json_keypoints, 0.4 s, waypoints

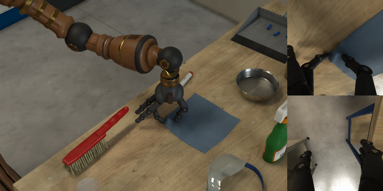R 698 -237 1005, 0 0 -100, 0 100 0, 126, tips 0 -75 145, 23 74 147, 0 74 147, -23 74 147. L 647 462 898, 8 -9 -99, 70 71 -1, 33, tips 0 26 145, 23 -102 129, 0 -24 146, -23 -102 129. Camera 1366 -373 2056, -51 51 -69, 72 70 -1
{"right": {"points": [698.1, -237.0, 1124.6, 698.0, -310.0, 1004.6, 698.1, -163.9, 1004.7], "thumb": [0.0, -75.3, 145.1], "index": [23.0, 73.6, 146.7], "middle": [0.0, 73.6, 146.7], "ring": [-23.0, 73.6, 146.7]}, "left": {"points": [637.4, 473.0, 1017.3, 665.9, 481.3, 898.0, 628.4, 443.4, 898.3], "thumb": [0.0, 26.5, 144.7], "index": [23.0, -102.4, 129.3], "middle": [0.0, -24.4, 146.4], "ring": [-23.0, -102.4, 129.3]}}

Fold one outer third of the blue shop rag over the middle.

{"right": {"points": [698.9, -236.5, 1124.4, 698.8, -309.6, 1004.4, 698.9, -163.5, 1004.4]}, "left": {"points": [637.7, 473.1, 1014.2, 661.4, 476.8, 894.8, 632.7, 447.7, 895.2], "thumb": [0.0, 21.6, 144.7], "index": [23.0, -102.3, 129.4], "middle": [0.0, -17.1, 146.3], "ring": [-23.0, -102.3, 129.4]}}
